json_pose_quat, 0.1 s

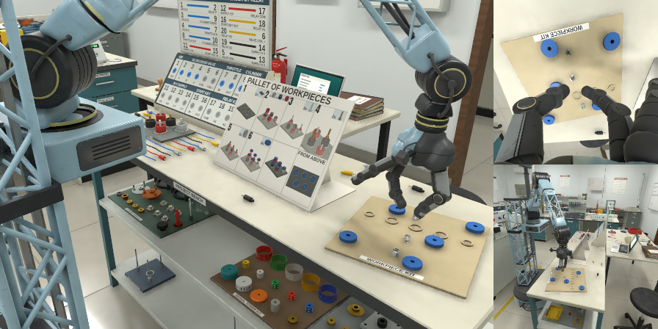R 533 -550 105, 0 7 -100, 14 99 7, 21, tips 0 -23 176, 30 124 157, 0 21 178, -30 124 157. Base. Camera -310 -841 566, 68 62 -41, 67 -74 -1
{"arm": {"position": [0.533, -0.550, 0.105], "rotation": [0.002, -0.072, -0.997, -0.035], "gripper": 0.021, "thumb": [0.000, -0.023, 0.176], "index": [0.030, 0.124, 0.157], "middle": [0.000, 0.021, 0.178], "ring": [-0.030, 0.124, 0.157]}, "base": [0.000, 0.000, 0.000]}

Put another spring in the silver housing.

{"arm": {"position": [0.535, -0.554, 0.073], "rotation": [-0.002, -0.072, -0.997, -0.031], "thumb": [0.000, -0.023, 0.175], "index": [0.030, 0.124, 0.158]}}
